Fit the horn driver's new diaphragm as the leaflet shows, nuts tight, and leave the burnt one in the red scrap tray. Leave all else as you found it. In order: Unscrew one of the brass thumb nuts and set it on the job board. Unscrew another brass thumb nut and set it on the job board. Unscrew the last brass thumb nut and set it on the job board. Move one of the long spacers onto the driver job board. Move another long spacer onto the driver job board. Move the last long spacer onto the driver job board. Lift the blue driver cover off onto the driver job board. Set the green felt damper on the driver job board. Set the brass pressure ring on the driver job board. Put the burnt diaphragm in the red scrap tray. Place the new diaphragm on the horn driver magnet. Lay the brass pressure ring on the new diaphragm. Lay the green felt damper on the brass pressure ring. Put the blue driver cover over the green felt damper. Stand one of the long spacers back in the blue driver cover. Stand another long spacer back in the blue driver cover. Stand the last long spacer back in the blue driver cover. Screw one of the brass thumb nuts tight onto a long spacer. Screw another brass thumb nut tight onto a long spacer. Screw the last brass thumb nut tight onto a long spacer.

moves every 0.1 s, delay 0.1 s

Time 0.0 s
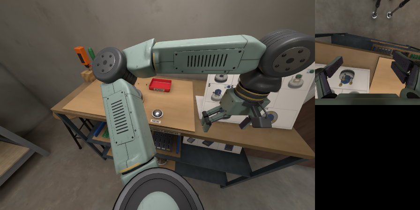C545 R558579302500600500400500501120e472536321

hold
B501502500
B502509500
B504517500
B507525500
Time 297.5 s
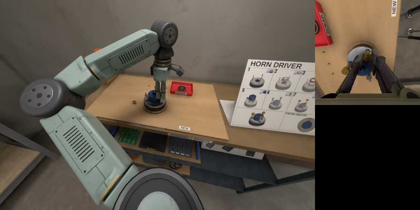C545 R506581350500600500452500413020e436547300

R500500500500553500500e501499500
R500500500500554500500e501496499
R500500500500553500500e501500501
R500500500500554500500e501501502
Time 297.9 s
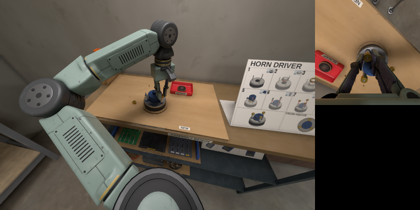C545 R506581350500600500403501475020e436547300

R500500500500553500500e501502502
R500500500500543500500
R500500500500533500515
R500500500500517500507
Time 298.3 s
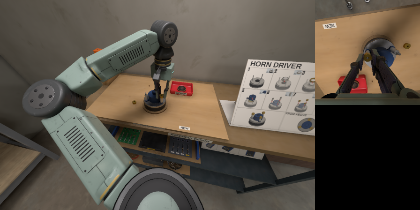C545 R506581350500600500410501544020e436550302

R500500500500506500500
hold
R500500500500498500500
R500500500500487500500
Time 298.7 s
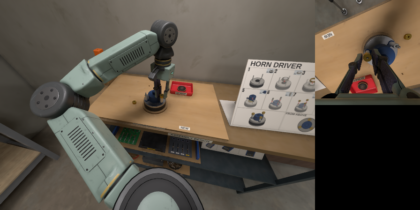C545 R506581350500600500415500553028e436551302

R500500500500474500500
R500500500500461500500e500481489
R500500500500451500500
R500500500500447500500
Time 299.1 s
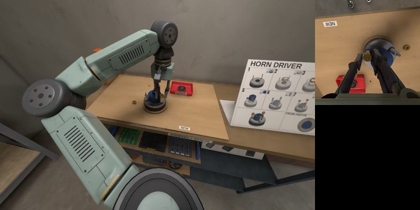C545 R506581350500600500400500510028e436544298

R500500500500447500500
R500500500500446500500e501489493
R500500500500446500500e499500499
R500500500500446499500e500499499
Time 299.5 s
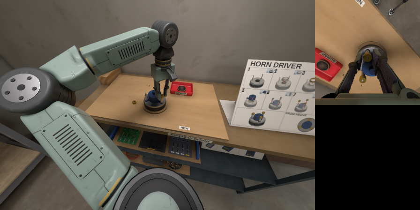C545 R506581350500600500425500434028e437539295

R500500500500447500500e499501500
R500500500500446500500e499505503
R500500500500446500500e500501500
R500500500500447500500e500500500
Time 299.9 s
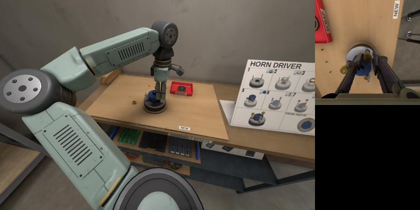C545 R506581350500600500496500400028e437539295

R500499500500446500500e500498499
R500500500500446500500e500499500
R500500500500447500500e500501500
R500500500500446500500e501498499
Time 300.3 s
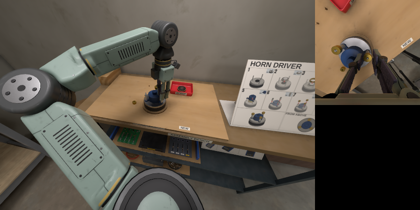C545 R506581350500600500570500429028e437539295

R500500500500446500500e500500500
R500500500500446500500e501498500
R500500500500446500500e500499500
R500500500500447500500e500504503
